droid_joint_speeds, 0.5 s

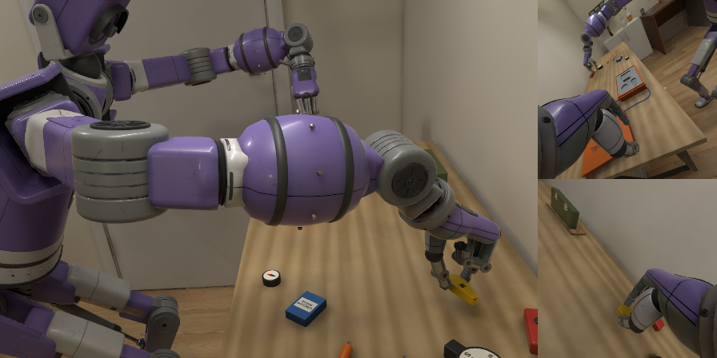R joints 137 68 -114 72 102 -43 -6, 615 -462 49, 0 0 -100, 99 11 0, 8, tips 15 32 124, 16 64 125, 6 45 63, -10 43 56. L joints 116 40 -70 65 114 -90 -73, 584 190 92, 0 0 -100, 15 99 0, 22, tips 16 -21 125, 15 -72 126, 7 -43 74, -10 -40 66. Torso joints 305. Base. Camera 307 -918 451, 14 90 -41, 97 -20 -11

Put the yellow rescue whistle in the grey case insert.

[0.04, 0.04, 0.13, 0.12, 0.14, -0.19, -0.35, 1.00, 0.000, 0.000, 0.000, 0.000, 0.000, 0.000, 0.000, 0.000, 0.000, 0.000, 0.000, 0.000, 0.00, 0.00, 0.00, 0.00, 0.00, 0.00, 0.00, 0.77, 0.000, 0.000, 0.000, 0.000, 0.000, 0.000, 0.000, 0.000, 0.000, 0.000, 0.000, 0.000, 0.000, 0.000, 0.000, 0.000]
